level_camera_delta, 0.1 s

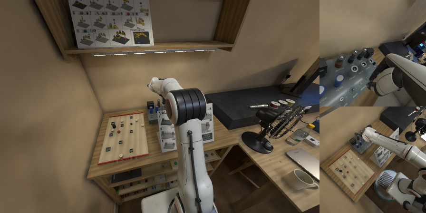R 69 567 734, 0 100 -1, 77 0 63, 0, tips 21 54 177, 23 79 178, 9 65 90, -15 61 80, -32 59 73. Base. Camera 1545, 0 61 79, 100 0 0

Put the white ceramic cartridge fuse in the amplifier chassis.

R544501517501500500501t502518494i503483493m500500500r500500500l501500500 B500500500
